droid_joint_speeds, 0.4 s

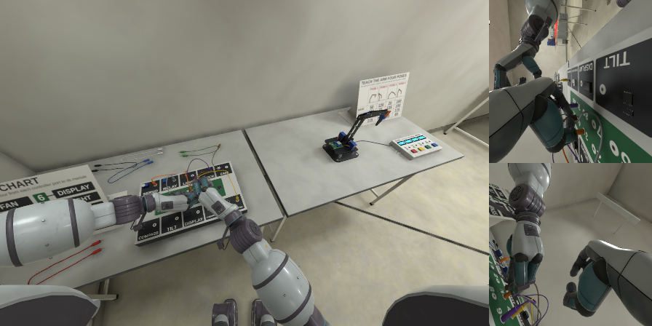R joints -1 11 -38 120 -38 0 12, 479 154 186, 87 36 -35, 11 55 83, 5, tips 24 40 133, 27 77 136, 9 54 93. L joints 42 77 -76 119 9 7 -21, 495 245 77, 78 -21 -59, 21 98 -7, 0, tips 24 -43 134, 28 -68 136, 9 -55 78. Torso joints 547. Base. Head 0 51. Camera 133 1 740, 63 0 -78, 0 -100 0

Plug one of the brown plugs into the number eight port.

[0.00, 0.00, 0.00, 0.00, 0.00, 0.00, 0.00, 0.96, 0.000, 0.000, 0.000, 0.000, 0.000, 0.000, 0.000, 0.000, 0.000, -0.02, -0.01, 0.02, 0.00, 0.01, -0.01, -0.01, 1.00, 0.000, 0.000, 0.000, 0.000, 0.000, 0.000, 0.000, 0.000, 0.000, 0.000, 0.000, 0.000, 0.000, 0.00, 0.00]
